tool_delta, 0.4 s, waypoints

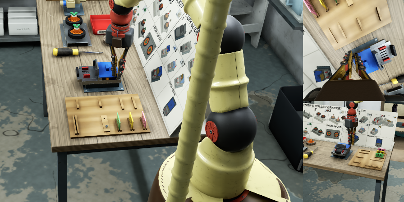R -26 1031 1552, 0 100 0, -98 0 20, 8. Base. Camera 1113, 6 60 80, 100 -10 0

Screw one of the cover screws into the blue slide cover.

R500502499500500536499
